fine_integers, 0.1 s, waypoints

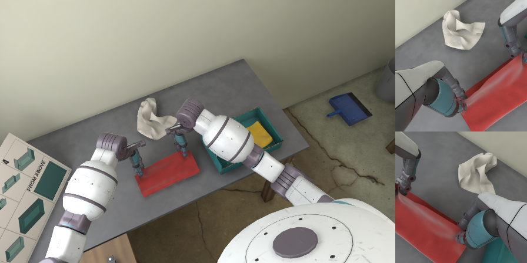R 707 -91 803, -47 12 -87, 88 3 -47, 0, tips 20 49 153, 30 63 155, 6 62 155. L 726 104 804, -48 -1 -88, -86 22 46, 0, tips 20 -49 154, 30 -65 156, 6 -63 153. Base. Camera 112 144 2007, 46 -24 -85, -51 -86 -4
70743,-9102,80283,-18974,-18905,3563,0,2044,4853,15323,2998,6325,15485,599,6163,15496,72607,10381,80394,16932,-21202,-4144,0,2026,-4877,15365,3046,-6540,15561,631,-6330,15331,0,0,0

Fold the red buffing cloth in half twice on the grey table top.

71017,-9032,79083,-18867,-18859,3682,0,2228,5859,14969,2918,5503,15198,561,5930,15350,72710,10553,79194,16806,-20689,-4665,0,2213,-6067,15017,2924,-5465,15173,645,-6227,15275,-4,32,2
